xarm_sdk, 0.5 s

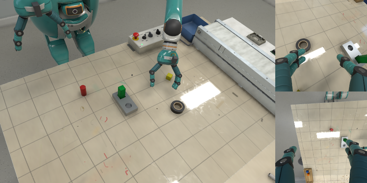R 540 -243 347, 0 0 -100, 0 100 0, 126, tips 0 -75 146, 12 74 147, -12 74 147. L 721 144 97, 48 -37 -80, -50 -86 10, 83, tips 0 51 146, 12 -50 147, -12 -50 146. Camera 1102 -325 774, -47 40 -79, 55 83 10
right.set_servo_cartesian([539.8, -242.7, 347.3, -179.9, 0.1, -180.0])
right.set_gripper_position(850)
right.move_thumb(0.0, -74.9, 145.6)
right.move_index(11.5, 73.6, 146.7)
right.move_middle(-11.5, 73.6, 146.7)
left.set_servo_cartesian([721.4, 144.5, 97.1, 172.9, -36.5, -25.8])
left.set_gripper_position(562)
left.move_thumb(0.0, 50.8, 145.7)
left.move_index(11.5, -49.6, 146.7)
left.move_middle(-11.5, -49.8, 146.4)

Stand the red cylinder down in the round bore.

right.set_servo_cartesian([539.8, -242.8, 347.3, -180.0, 0.1, -180.0])
left.set_servo_cartesian([755.7, 165.0, 82.5, 177.6, -29.4, -10.6])
left.set_gripper_position(566)
left.move_thumb(0.0, 51.0, 145.6)
left.move_index(11.5, -49.9, 146.7)
left.move_middle(-11.5, -49.4, 146.3)
